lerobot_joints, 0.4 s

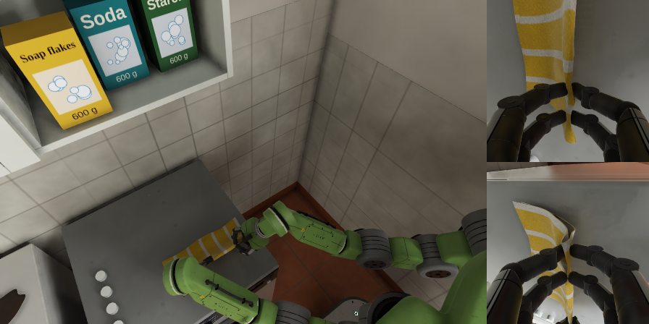R joints -49 27 53 42 137 116 7, 516 277 66, 35 29 -89, -93 2 -36, 0, tips 18 -6 145, 18 9 144, -18 7 145, -18 -9 145. L joints 39 5 77 43 68 -141 20, 521 488 61, 34 0 -94, -94 2 -34, 0, tips 19 8 143, 18 -7 142, -18 -8 143, -18 7 143. Torso joints 568. Camera 158 479 1000, 53 -33 -78, -55 -83 -3
{"right_j1.pos": -49.3, "right_j2.pos": 27.3, "right_j3.pos": 52.8, "right_j4.pos": 41.6, "right_j5.pos": 136.7, "right_j6.pos": 116.1, "right_j7.pos": 7.1, "right_grip.pos": 0, "right_thumb_x.pos": 18.3, "right_thumb_y.pos": -5.9, "right_thumb_z.pos": 144.8, "right_index_x.pos": 18.4, "right_index_y.pos": 9.4, "right_index_z.pos": 144.4, "right_middle_x.pos": -18.4, "right_middle_y.pos": 7.1, "right_middle_z.pos": 144.8, "right_ring_x.pos": -18.4, "right_ring_y.pos": -8.6, "right_ring_z.pos": 145.4, "left_j1.pos": 39.3, "left_j2.pos": 5.1, "left_j3.pos": 77.5, "left_j4.pos": 43.1, "left_j5.pos": 67.8, "left_j6.pos": -140.6, "left_j7.pos": 20.0, "left_grip.pos": 0, "left_thumb_x.pos": 18.7, "left_thumb_y.pos": 8.1, "left_thumb_z.pos": 143.5, "left_index_x.pos": 18.4, "left_index_y.pos": -6.9, "left_index_z.pos": 142.3, "left_middle_x.pos": -18.4, "left_middle_y.pos": -7.7, "left_middle_z.pos": 143.2, "left_ring_x.pos": -18.4, "left_ring_y.pos": 7.1, "left_ring_z.pos": 142.5, "t1.pos": 568.4}

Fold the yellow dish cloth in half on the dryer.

{"right_j1.pos": -53.0, "right_j2.pos": 17.5, "right_j3.pos": 58.2, "right_j4.pos": 44.9, "right_j5.pos": 135.2, "right_j6.pos": 114.9, "right_j7.pos": 10.9, "right_grip.pos": 0, "right_thumb_x.pos": 18.2, "right_thumb_y.pos": 6.4, "right_thumb_z.pos": 138.7, "right_index_x.pos": 18.4, "right_index_y.pos": -7.8, "right_index_z.pos": 136.1, "right_middle_x.pos": -18.4, "right_middle_y.pos": -12.1, "right_middle_z.pos": 135.5, "right_ring_x.pos": -18.4, "right_ring_y.pos": 12.3, "right_ring_z.pos": 135.2, "left_j1.pos": 43.4, "left_j2.pos": -5.9, "left_j3.pos": 78.2, "left_j4.pos": 53.3, "left_j5.pos": 69.9, "left_j6.pos": -140.4, "left_j7.pos": 16.8, "left_grip.pos": 0, "left_thumb_x.pos": 18.6, "left_thumb_y.pos": -17.8, "left_thumb_z.pos": 127.3, "left_index_x.pos": 18.4, "left_index_y.pos": 28.1, "left_index_z.pos": 118.1, "left_middle_x.pos": -18.4, "left_middle_y.pos": 28.6, "left_middle_z.pos": 116.9, "left_ring_x.pos": -18.4, "left_ring_y.pos": -28.5, "left_ring_z.pos": 117.6, "t1.pos": 566.9}
